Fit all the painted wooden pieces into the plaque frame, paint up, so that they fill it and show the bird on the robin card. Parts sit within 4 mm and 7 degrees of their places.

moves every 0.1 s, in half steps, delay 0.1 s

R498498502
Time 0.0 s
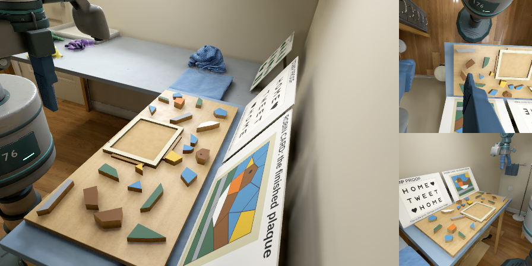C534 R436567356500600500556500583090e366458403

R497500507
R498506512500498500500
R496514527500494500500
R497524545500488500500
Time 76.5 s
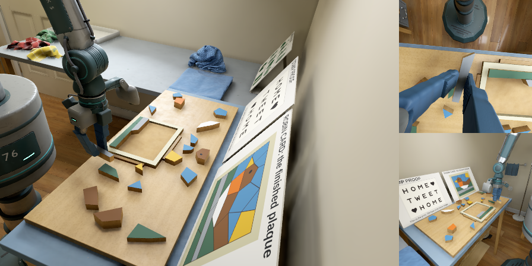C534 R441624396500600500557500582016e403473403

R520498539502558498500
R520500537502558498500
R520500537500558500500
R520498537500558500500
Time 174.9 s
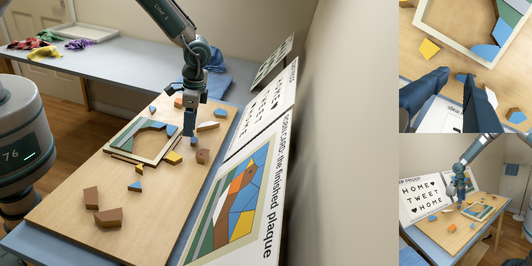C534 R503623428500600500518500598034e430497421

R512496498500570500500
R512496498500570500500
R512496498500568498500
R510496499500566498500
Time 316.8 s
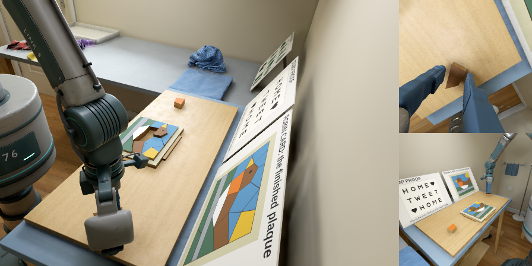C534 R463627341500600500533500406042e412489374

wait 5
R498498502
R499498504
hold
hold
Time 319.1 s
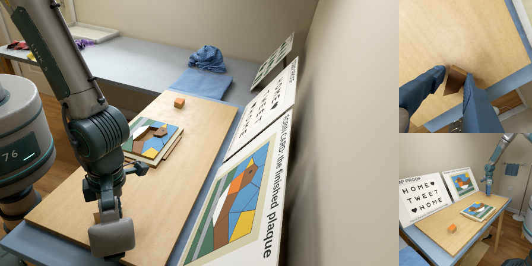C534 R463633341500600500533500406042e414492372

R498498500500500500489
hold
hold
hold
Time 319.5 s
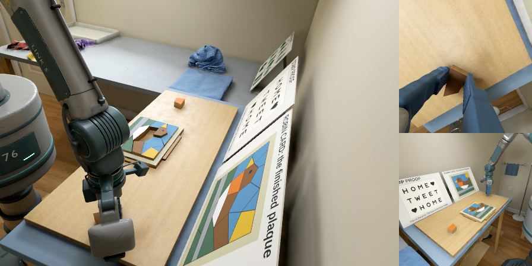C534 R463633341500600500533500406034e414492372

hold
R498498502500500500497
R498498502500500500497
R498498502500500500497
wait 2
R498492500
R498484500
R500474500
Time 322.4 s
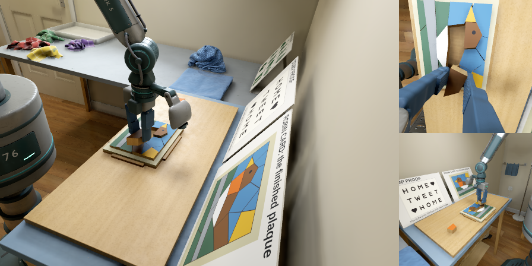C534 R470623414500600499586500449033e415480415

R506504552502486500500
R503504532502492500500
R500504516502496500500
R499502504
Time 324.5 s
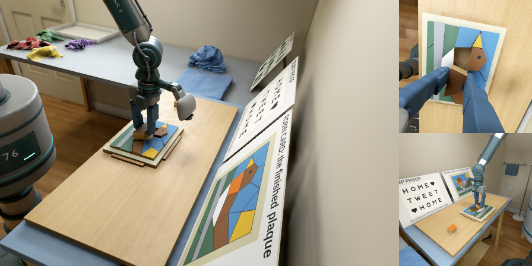C534 R471625422500600500589500455033e417482419

R496504501
R496504501
R496504501
R496504501
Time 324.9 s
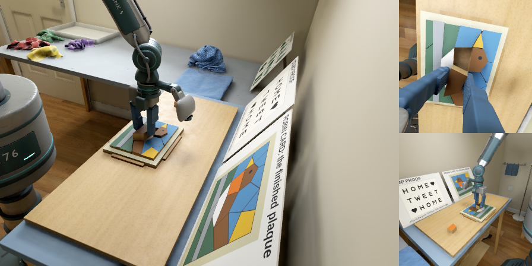C534 R471627422500600499589499455033e417483419

R496504499
R496504499
R496504499
R496502499
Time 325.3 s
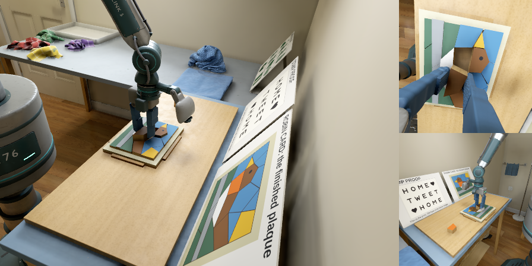C534 R471628422500600499589499455033e418484419

R496500499
R496500499
hold
hold
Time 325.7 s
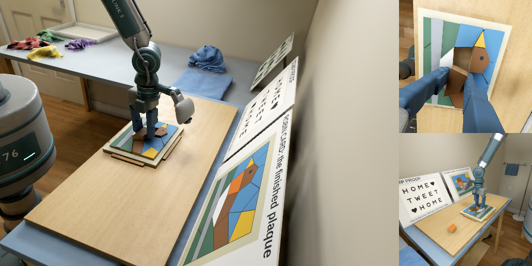C534 R471629422500600499589499455033e419484419

hold
hold
R498496498
hold
hold
R498498498
hold
R498498498500498500500
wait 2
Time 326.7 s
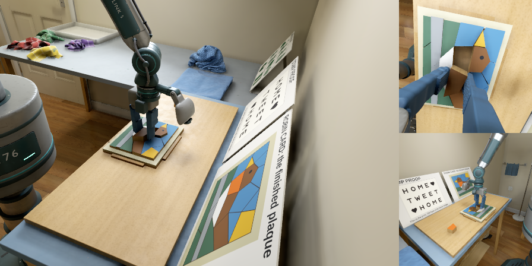C534 R471629422500600499590500455033e419484419

R498496500500500500505
hold
hold
hold
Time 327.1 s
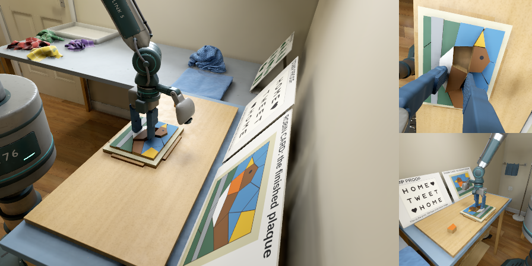C534 R471629422500600499590500455038e419484419

hold
R498498498
hold
R500494498
R500490498
R498482498
R496476499
R498476500
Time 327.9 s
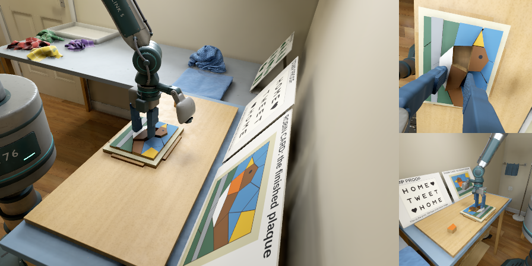C534 R471627422500600499590500456038e417483419

R498480500
R498486500
R498490498
hold
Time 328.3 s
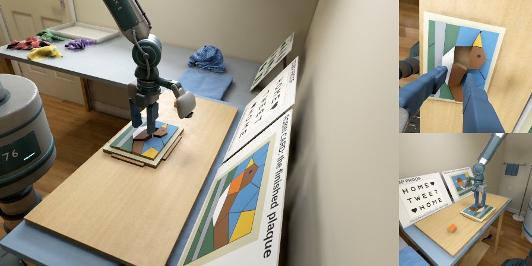C534 R471623422500600499590500455038e415481419

hold
R498498500
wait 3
R498496502
R501494510500500500505
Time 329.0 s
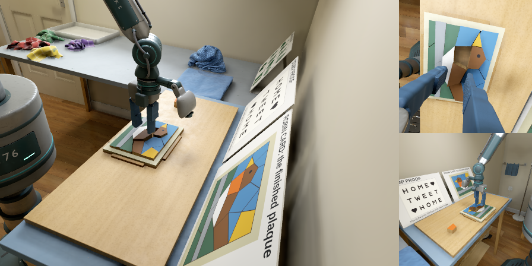C534 R471623422500600499590500455038e415481419

R506492525500498500500
R512492543500496500500
R522494563500496500500
R528498579502494500500
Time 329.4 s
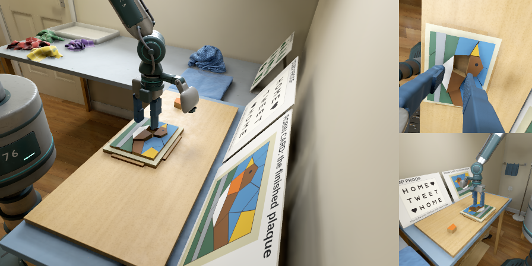C534 R473622428500600499590500457043e416482421

R529498587502492500500
R528496589502492500500
R528496591502494498500
R530498589502494498500
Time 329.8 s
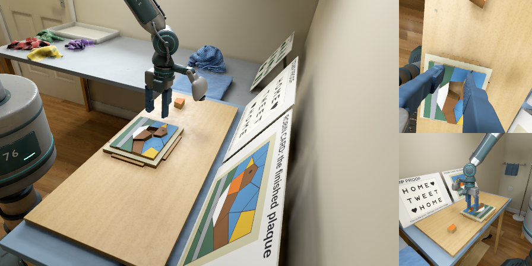C534 R481622449500600500593500462043e419487433

R529498585500492500500
R529498583500492500500
R529496585502492500500
R529492587502492500500
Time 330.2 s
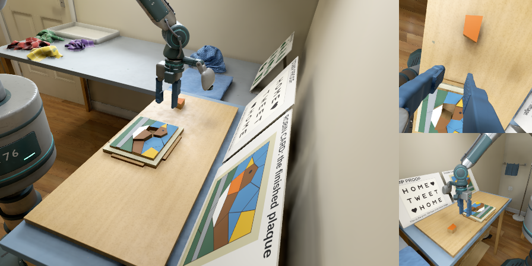C534 R488622467500600499595500467043e422493442

R527496587502494500500
R527504585502494498500
R523510571502494498500
R518512554
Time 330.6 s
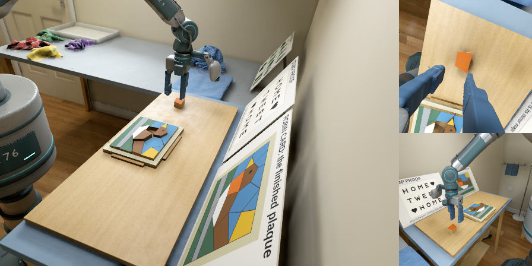C534 R494623484500600499596500472043e425501451

R513512532502498500500
R508512515
R503508506
R498506500
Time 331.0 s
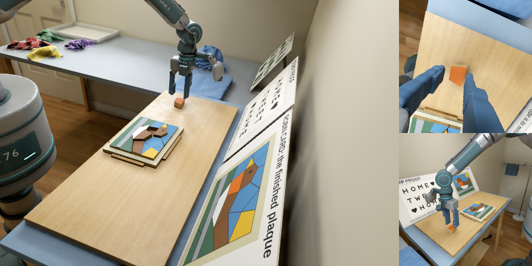C534 R496626489499600500596501473043e427506454

hold
R498500498
hold
hold
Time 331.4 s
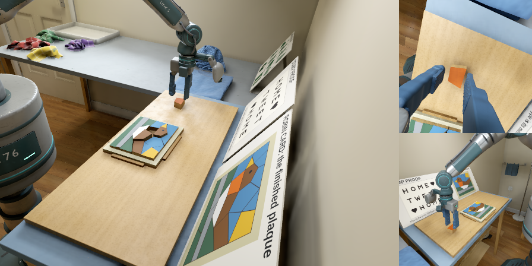C534 R496627489500600500596500473043e427507454

hold
R496498499500498498500
R493502497
R493504497
R498506498
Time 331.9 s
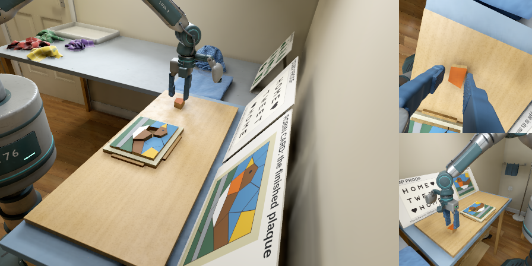C534 R496628489500600500596500474043e427506454

R498508498
R498508500
R496508501
R496508501
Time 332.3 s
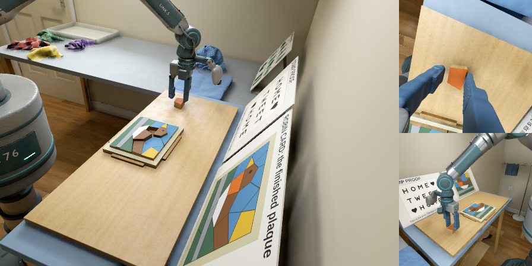C534 R496630489500600500596500474043e428508454

R496510499
R498510500
R498510500
R498506500
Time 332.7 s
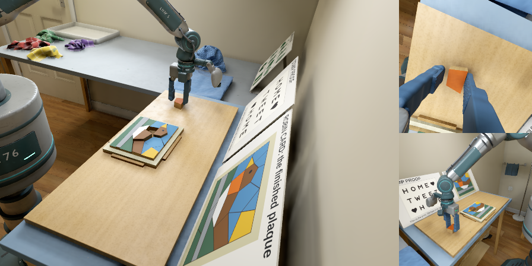C534 R496633489500600500596500474043e428509455

R496504501
hold
hold
R498496498500500500489
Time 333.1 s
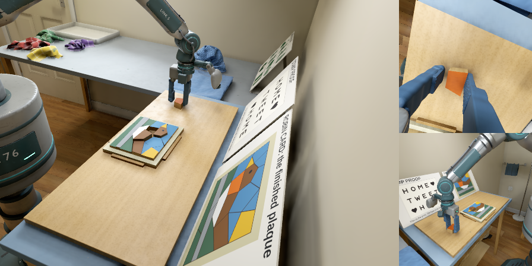C534 R496634489500600500596500474043e429510455

hold
hold
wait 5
R498490498
R498480498
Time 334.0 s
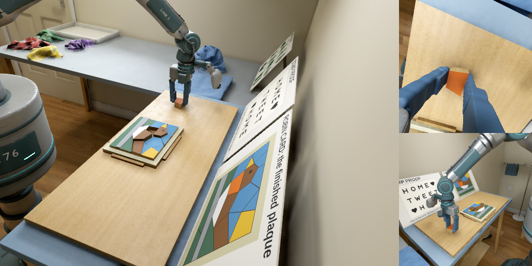C534 R496634489500600500596500474034e429510455

R496468499
R496462499
R495458493
R494460485
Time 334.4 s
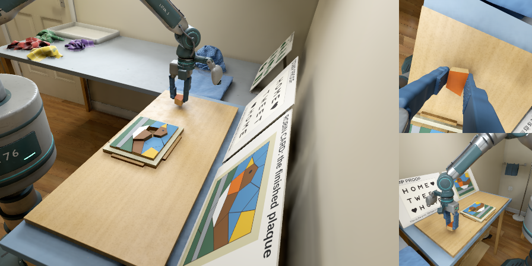C534 R495628488500600500596500474034e426505454

R486466464
R477476441500502500500
R472488421
R468496410500502500500
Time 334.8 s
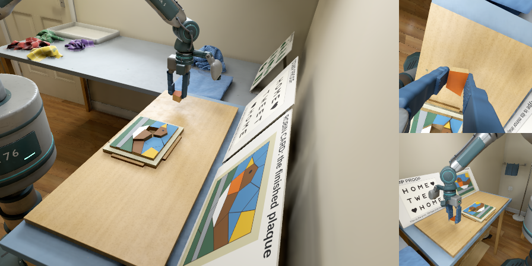C534 R493622479501600500596500473034e423497447

R466498406498502502500
R464496406498504502500
R462496411
R462496411500502500500
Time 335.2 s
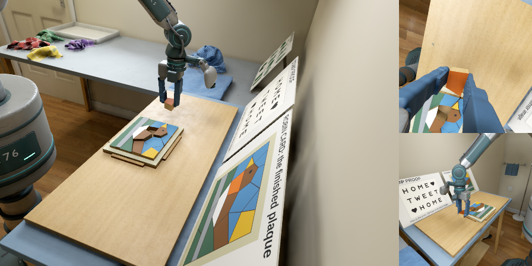C534 R487622462500600500596500471034e422491440

R463498413500502500500
R461500413498504500500
R463502419
R469502428500502500500
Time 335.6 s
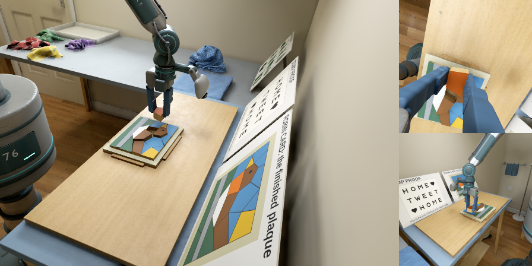C534 R478622442500600500595500469034e418484428

R478504451
R488504475
hold
R498500500498500500500
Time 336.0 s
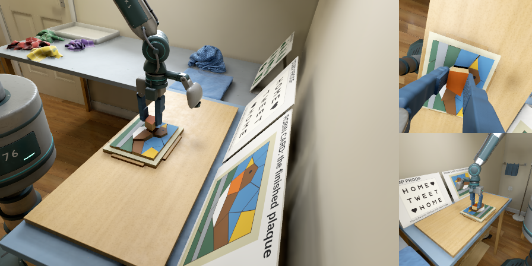C534 R475624433500600501595500469034e417483424

hold
R498498500
R498498500
hold
hold
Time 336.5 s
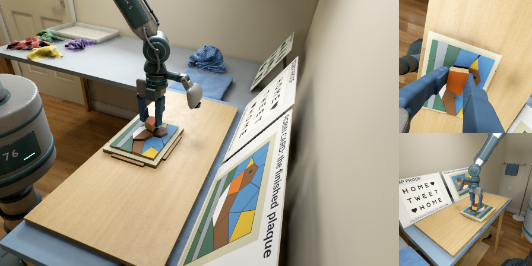C534 R475624433500600500595500469034e418484425

hold
R500498500
hold
R500500500
hold
R498500500
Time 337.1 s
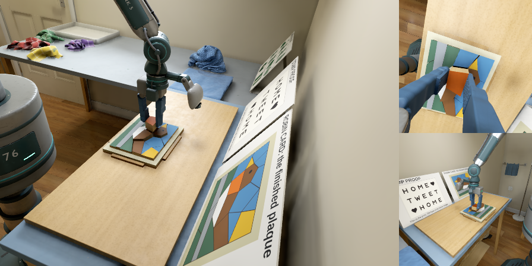C534 R476625433500600500595500469034e418484425

R498500500
R498502500
R496502499
hold
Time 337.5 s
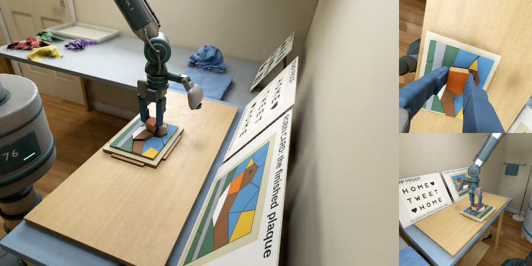C534 R476625434500600500595500469034e419485425

hold
R498496500
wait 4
R498498498498498498500
R500498498
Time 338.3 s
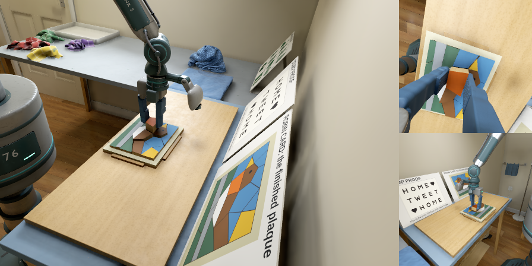C534 R476625434500600500595500469034e419485425

R500498498
hold
R498500498
R496502499
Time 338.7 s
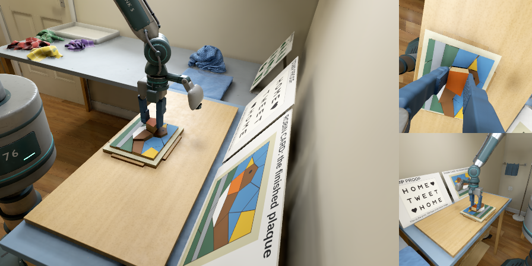C534 R476626433501600499595499469034e419485425

R496502499
R498502498
R498500500
hold
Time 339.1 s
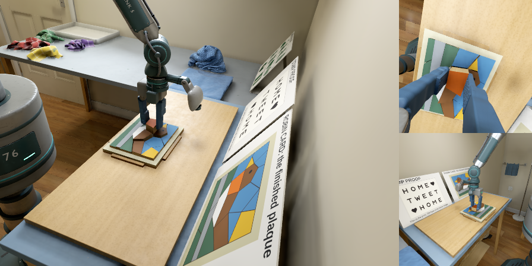C534 R476627433500600499595499469034e419485425

hold
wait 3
R496500501502502500500
hold
R496502501
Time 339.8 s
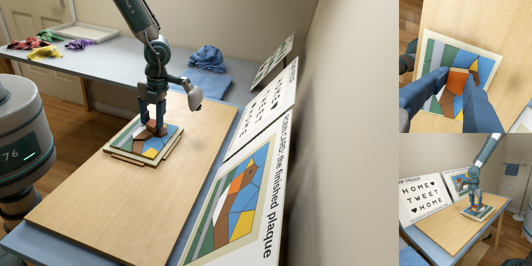C534 R476627433501600500595499469034e419485425

R498502500
R498502498
R498500498
hold
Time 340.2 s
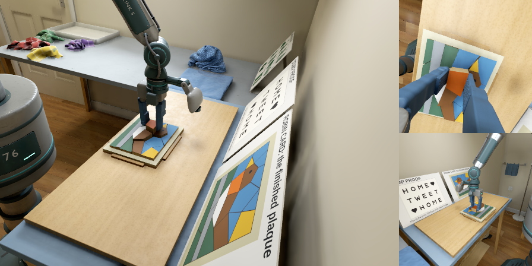C534 R476628433500600500595500469034e420486425

R498498500
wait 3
R498498500500500500505
hold
hold
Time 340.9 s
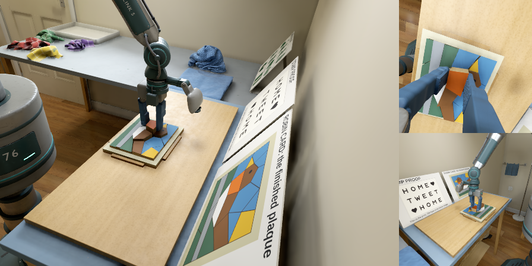C534 R476628433500600500595500469035e420486425

hold
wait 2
R498494498
R498490498
R498482498
